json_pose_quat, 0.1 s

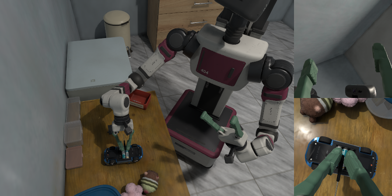R 530 -202 102, 41 36 -84, 65 -76 0, 6. L 390 87 383, 18 -66 73, 22 75 62, 100. Camera 827 75 909, -56 -33 -76, -53 84 3
{"right": {"position": [0.530, -0.202, 0.102], "rotation": [0.099, -0.899, -0.333, -0.266], "gripper": 0.006}, "left": {"position": [0.390, 0.087, 0.383], "rotation": [0.927, 0.345, 0.124, -0.074], "gripper": 0.100}}

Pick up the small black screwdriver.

{"right": {"position": [0.553, -0.194, 0.090], "rotation": [0.097, -0.899, -0.332, -0.268], "gripper": 0.008}, "left": {"rotation": [0.927, 0.345, 0.123, -0.074]}}
